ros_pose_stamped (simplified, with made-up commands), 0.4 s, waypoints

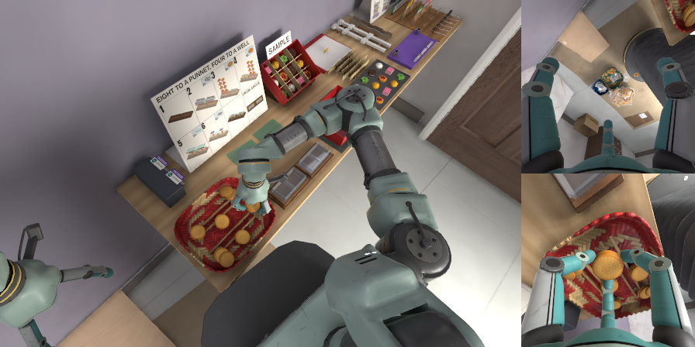R 404 -156 67, 0 -1 -100, -64 76 -1, 41, tips 0 -29 146, 25 14 146, -24 14 146. L 378 304 294, 0 0 -100, 0 -100 0, 142, tips 0 82 147, 71 -41 147, -71 -41 147. Base. Camera 109 100 873, 38 -37 -85, -63 -77 5
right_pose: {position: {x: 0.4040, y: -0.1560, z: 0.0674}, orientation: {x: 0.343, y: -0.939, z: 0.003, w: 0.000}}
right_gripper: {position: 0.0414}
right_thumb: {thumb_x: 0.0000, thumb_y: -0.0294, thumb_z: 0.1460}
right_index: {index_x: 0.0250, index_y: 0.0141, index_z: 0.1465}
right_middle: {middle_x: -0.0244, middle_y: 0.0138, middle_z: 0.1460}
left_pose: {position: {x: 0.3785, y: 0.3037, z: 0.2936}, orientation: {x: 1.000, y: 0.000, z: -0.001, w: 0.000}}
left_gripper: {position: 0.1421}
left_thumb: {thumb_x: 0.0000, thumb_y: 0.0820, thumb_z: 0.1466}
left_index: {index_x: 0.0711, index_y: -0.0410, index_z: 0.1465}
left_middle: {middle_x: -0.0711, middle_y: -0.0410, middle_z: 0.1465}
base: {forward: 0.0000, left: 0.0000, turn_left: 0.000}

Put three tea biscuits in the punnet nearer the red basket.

right_pose: {position: {x: 0.3994, y: -0.2268, z: 0.0720}, orientation: {x: 0.343, y: -0.939, z: 0.003, w: 0.001}}
right_gripper: {position: 0.0272}
right_thumb: {thumb_x: 0.0000, thumb_y: -0.0245, thumb_z: 0.1446}
right_index: {index_x: 0.0189, index_y: 0.0104, index_z: 0.1446}
right_middle: {middle_x: -0.0183, middle_y: 0.0101, middle_z: 0.1439}
left_pose: {position: {x: 0.3785, y: 0.3036, z: 0.2936}, orientation: {x: 1.000, y: 0.000, z: 0.000, w: 0.000}}
base: {forward: 0.0000, left: -0.0001, turn_left: 0.000}
